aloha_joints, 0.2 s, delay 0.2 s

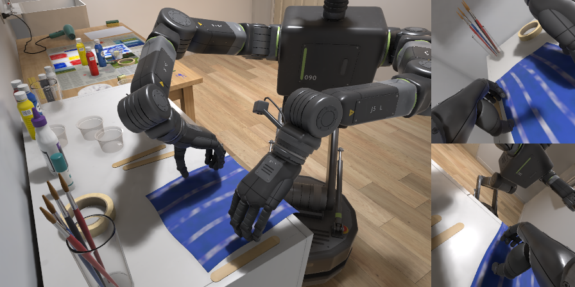R joints 123 34 -129 57 -31 102 53, 534 -286 32, 0 0 -100, -78 63 0, 51, tips 15 14 125, 21 80 126, 4 80 125, -12 80 122, -27 82 109. L joints 104 -6 -85 47 80 -60 16, 660 -135 34, 0 0 -100, -78 63 0, 51, tips 15 -14 124, 21 -80 126, 4 -80 125, -12 -80 122, -28 -82 109. Torso joints 170. Camera 1052 -94 482, -79 -22 -58, -25 97 -4
[1.817, -0.099, -1.486, 0.815, 1.396, -1.042, 0.276, 0.53, 0.015, -0.014, 0.124, 0.021, -0.080, 0.126, 0.004, -0.080, 0.125, -0.012, -0.080, 0.122, -0.028, -0.082, 0.109, 2.140, 0.594, -2.247, 0.992, -0.540, 1.786, 0.930, 0.53, 0.015, 0.014, 0.125, 0.021, 0.080, 0.126, 0.004, 0.080, 0.125, -0.012, 0.080, 0.122, -0.027, 0.082, 0.109, 0.170]

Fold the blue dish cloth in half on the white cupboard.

[1.782, -0.087, -1.498, 0.842, 1.367, -1.014, 0.297, 0.53, 0.015, -0.014, 0.124, 0.021, -0.080, 0.126, 0.004, -0.080, 0.125, -0.012, -0.080, 0.122, -0.028, -0.082, 0.109, 2.109, 0.598, -2.247, 0.998, -0.553, 1.759, 0.914, 0.53, 0.015, 0.014, 0.125, 0.021, 0.080, 0.126, 0.004, 0.080, 0.125, -0.012, 0.081, 0.122, -0.027, 0.082, 0.109, 0.170]
